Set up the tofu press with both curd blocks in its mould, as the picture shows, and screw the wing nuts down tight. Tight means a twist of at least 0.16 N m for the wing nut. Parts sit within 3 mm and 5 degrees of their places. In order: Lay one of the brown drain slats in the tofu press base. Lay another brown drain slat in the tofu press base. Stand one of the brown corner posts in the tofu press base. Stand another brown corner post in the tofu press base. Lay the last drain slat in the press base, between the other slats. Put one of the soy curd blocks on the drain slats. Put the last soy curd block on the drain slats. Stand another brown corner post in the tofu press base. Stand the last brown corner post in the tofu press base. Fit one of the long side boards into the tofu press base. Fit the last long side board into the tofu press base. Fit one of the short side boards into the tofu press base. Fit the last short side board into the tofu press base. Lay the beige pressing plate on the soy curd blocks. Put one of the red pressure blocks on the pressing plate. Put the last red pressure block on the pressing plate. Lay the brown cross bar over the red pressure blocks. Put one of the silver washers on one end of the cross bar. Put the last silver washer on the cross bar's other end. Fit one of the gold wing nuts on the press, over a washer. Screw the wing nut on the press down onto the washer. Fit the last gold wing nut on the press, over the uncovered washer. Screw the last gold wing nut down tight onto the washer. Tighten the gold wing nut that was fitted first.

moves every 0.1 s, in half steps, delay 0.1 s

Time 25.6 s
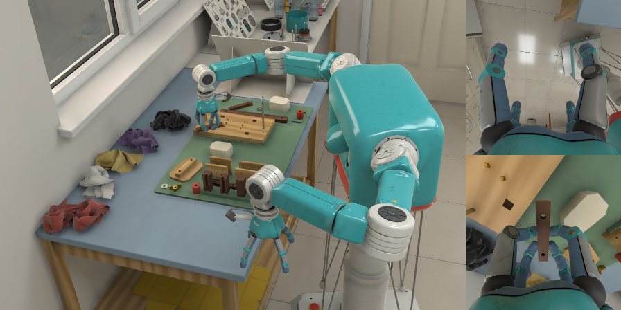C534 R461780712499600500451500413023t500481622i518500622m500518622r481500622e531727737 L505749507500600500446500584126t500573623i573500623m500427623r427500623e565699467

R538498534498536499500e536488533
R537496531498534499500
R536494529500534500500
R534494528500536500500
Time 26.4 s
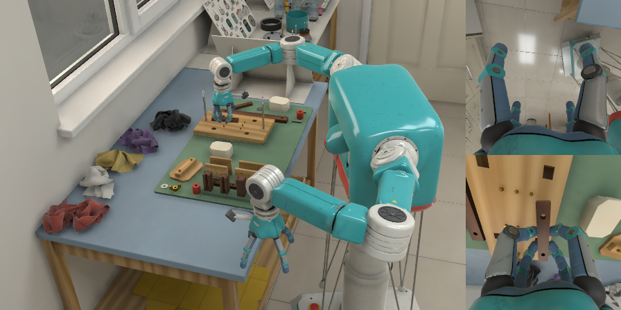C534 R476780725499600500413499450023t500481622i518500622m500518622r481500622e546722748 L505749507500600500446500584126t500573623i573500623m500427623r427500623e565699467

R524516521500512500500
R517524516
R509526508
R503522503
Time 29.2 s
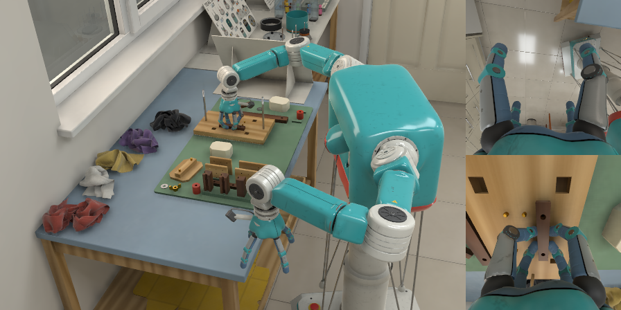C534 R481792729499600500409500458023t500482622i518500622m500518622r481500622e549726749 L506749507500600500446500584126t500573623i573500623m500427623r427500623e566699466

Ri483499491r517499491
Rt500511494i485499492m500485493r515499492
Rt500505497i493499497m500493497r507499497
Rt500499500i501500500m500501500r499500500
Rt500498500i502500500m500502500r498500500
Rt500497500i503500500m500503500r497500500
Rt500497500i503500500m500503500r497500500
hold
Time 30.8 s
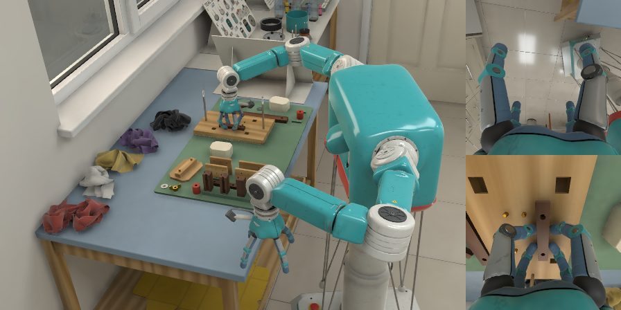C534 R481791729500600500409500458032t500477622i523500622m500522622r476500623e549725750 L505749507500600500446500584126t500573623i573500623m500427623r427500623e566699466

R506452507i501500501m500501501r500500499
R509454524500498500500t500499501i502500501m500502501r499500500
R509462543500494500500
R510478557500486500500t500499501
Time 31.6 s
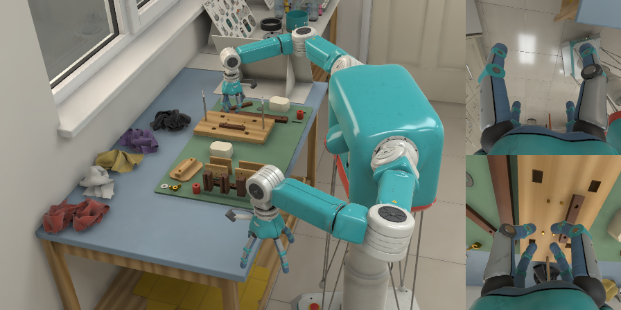C534 R484780746499600500419499441036t500475623i525500623m500525623r475500623e556717753 L505749507500600500446500584126t500573623i573500623m500427623r427500623e566699466

R513494565500468500500
R515498565501468498500
R516500564503468499500
R517498562502470501500
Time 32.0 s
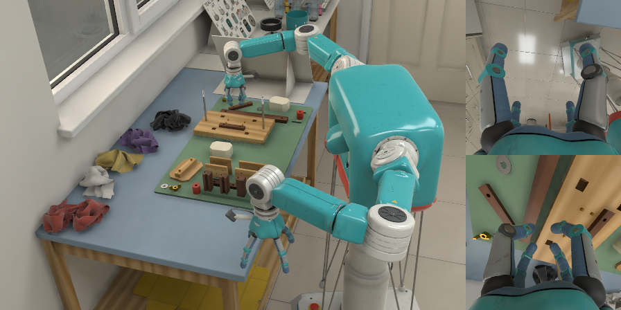C534 R487780760500600500436500423036t500475623i525500623m500525623r475500623e558716754 L505749507500600500446500584126t500573623i573500623m500427623r427500623e566699466

R517496562500470500500
R515498561500468500500
R511502559500470500500
R512518553500480500500
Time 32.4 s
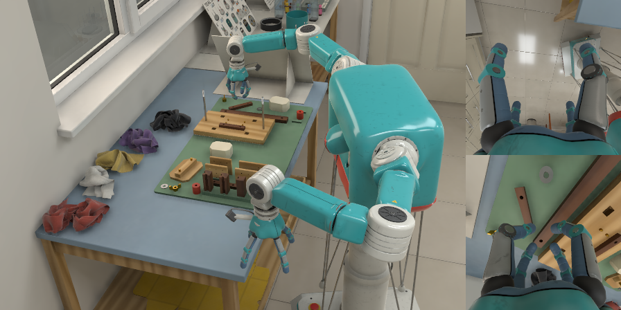C534 R490780773500600500455500411036t500475623i525500623m500525623r475500623e559717754 L505749507500600500446500584126t500573623i573500623m500427623r427500623e566699466

R509534543
R506546527502498501500
R504546511502498501500
R504538502
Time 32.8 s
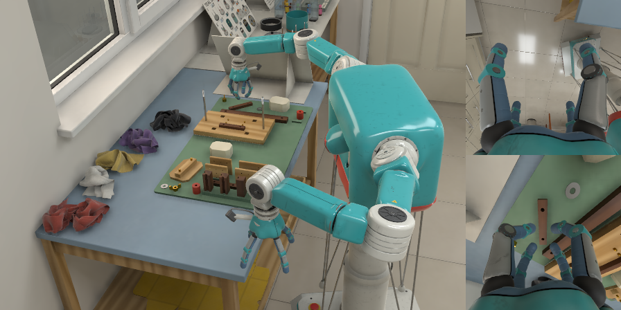C534 R491789781500600500461500408036t500475623i525500623m500525623r475500623e557723753 L505749507500600500446500584126t500573623i573500623m500427623r427500623e566699466

R502526501
R501512498
R501502498
hold
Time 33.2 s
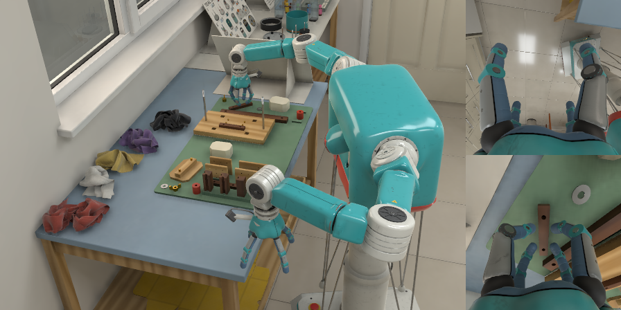C534 R492794781500600500461500408036t500475623i525500623m500525623r475500623e556725753 L505749507500600500446500584126t500573623i573500623m500427623r427500623e566699466

R502496501
hold
hold
Rt500498500i503500500m500502500r497500500
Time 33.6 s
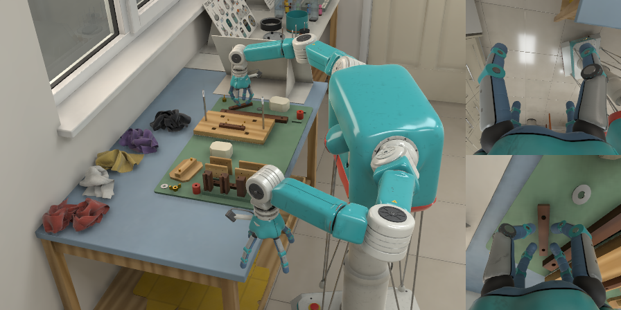C534 R492794781500600500461500408036t500475623i525500623m500525623r475500623e556725753 L505749507500600500446500584126t500573623i573500623m500427623r427500623e566699466

R500498500
Rm500502500
R498500499
R498502499
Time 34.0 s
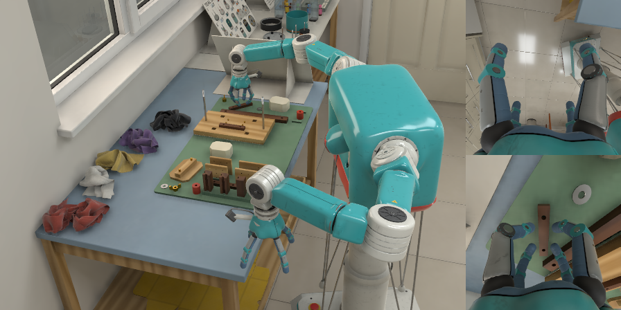C534 R492794781500600500461500408040t500473623i527500623m500527623r473500623e556725753 L505749507500600500446500584126t500573623i573500623m500427623r427500623e566699466

R501504498
R501506498
R503506499
R503506499
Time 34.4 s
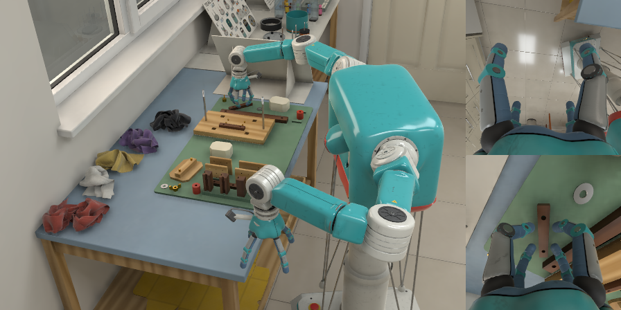C534 R491796781500600500461500408040t500473623i527500623m500527623r473500623e556726752 L505749507500600500446500584126t500573623i573500623m500427623r427500623e565699467

R503504499
R501506498
R500504500
R502504501
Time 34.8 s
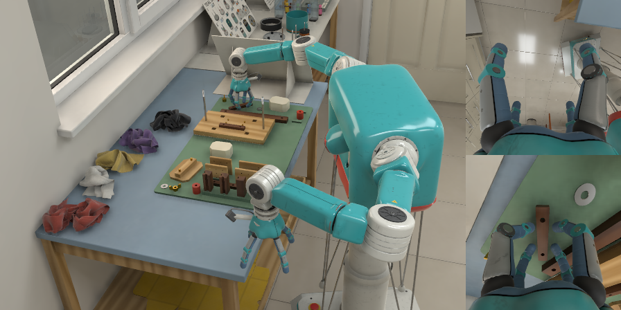C534 R491798781500600500461500408041t500473623i527500623m500527623r473500623e556727752 L505749507500600500446500584126t500573623i573500623m500427623r427500623e565699467

hold
hold
R500498500
hold
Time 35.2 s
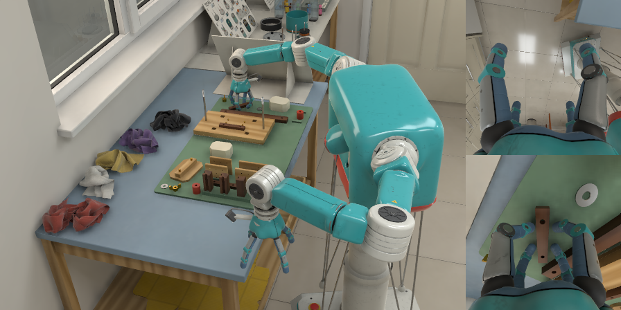C534 R492799781500600500461500408040t500473623i527500623m500527623r473500623e556727752 L505749507500600500446500584126t500573623i573500623m500427623r427500623e565699467

hold
hold
hold
Rt500508500i492500500m500492500r508500500
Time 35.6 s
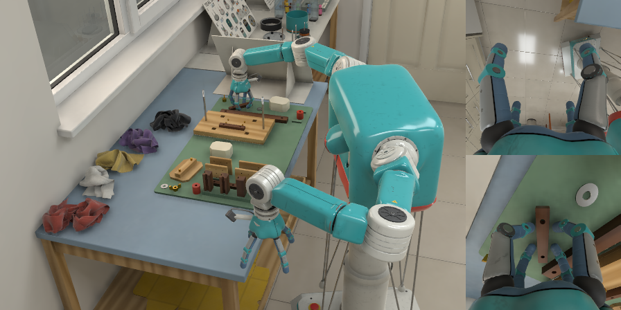C534 R491799781500600500461500408040t500473623i528500623m500527623r473500623e555728752 L505749507500600500446500584126t500573623i573500623m500427623r427500623e565699467

R502496501t500502500i498500500m500498500r502500500
Rt500506498i491500497m500490497r509500497
Rt500511495i484500493m500483493r516500493
Rt500514494i480500491m500480491r519500491
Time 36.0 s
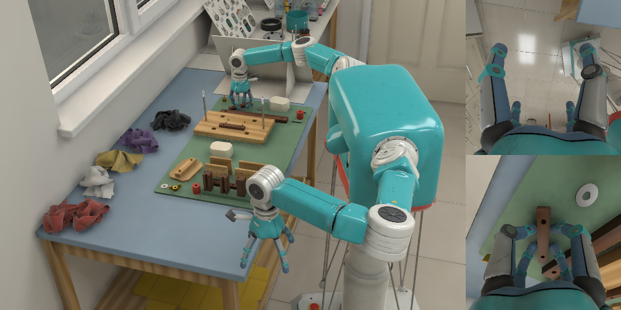C534 R492799781500600500461500408029t500478622i521500622m500521622r479500622e556727752 L505749507500600500446500584126t500573623i573500623m500427623r427500623e565699467

Ri484500493r516500493
Ri487500494
Rt500509496
hold
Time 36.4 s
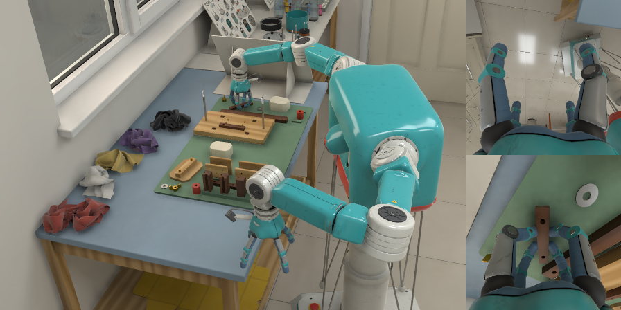C534 R492799781500600500461500408023t500481621i518500621m500518621r481500621e556727752 L505749507500600500446500584126t500573623i573500623m500427623r427500623e565699467

hold
R500486500
R499472502e501480503
R499456502
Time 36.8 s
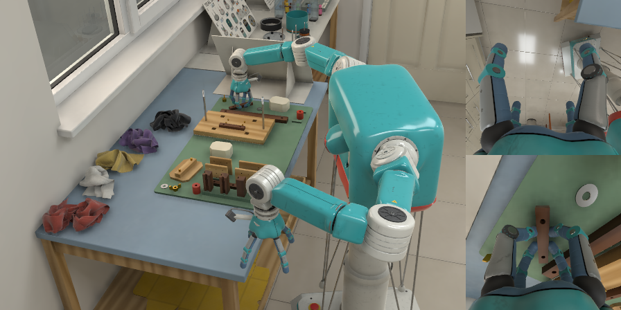C534 R491797781500600500461500408023t500481621i518500621m500518621r481500621e556726752 L505749507500600500446500584126t500573623i573500623m500427623r427500623e565699467

R500444500500502500500
R501436498500508500500
R500434496499516502500
R499444478499526502500
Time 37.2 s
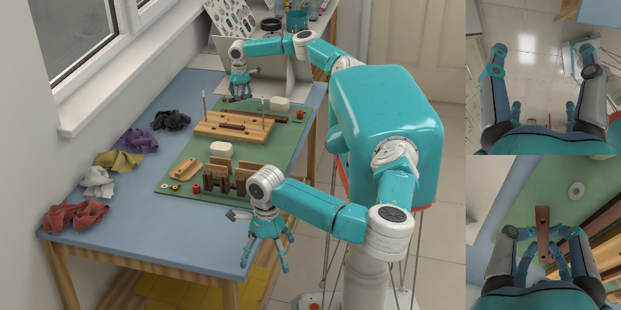C534 R491786781500600501457500410023t500481621i518500621m500518621r481500621e558719754 L505749507500600500446500584126t500573623i573500623m500427623r427500623e565699467

R497458457498534499500
R495476441498536499500
R491488435500536500500
R492496433500536500500
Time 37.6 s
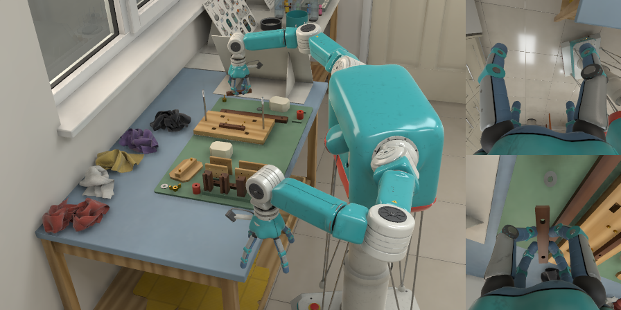C534 R490779771499600500437500423023t500481621i518500621m500518621r481500621e560715755 L505749507500600500446500584126t500573623i573500623m500427623r427500623e565699467

R492498433500538500500
R494498434500538500500m499485493r516500493
R495498437498536499500m499485493
R493498436497536501500m499485493
